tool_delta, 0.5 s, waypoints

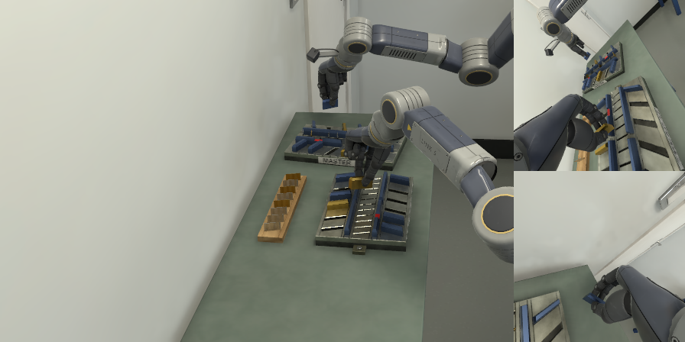R 136 685 1731, -3 100 7, -34 -8 94, 5, tips 15 36 124, 24 56 125, 7 57 125, -10 43 56, -22 42 51. L 165 680 1283, -27 96 3, 13 7 -99, 5, tips 15 -37 124, 24 -57 125, 6 -56 126, -10 -43 56, -22 -42 51. Base. Camera 759, -4 45 89, 100 8 0

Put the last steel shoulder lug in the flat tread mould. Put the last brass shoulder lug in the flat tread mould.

R500500500500500500495t501512496i499496499m499494497r500500500l500500500 L541513486515499554495t500489496i499505498m500505497r500501500l500500500 B500500500
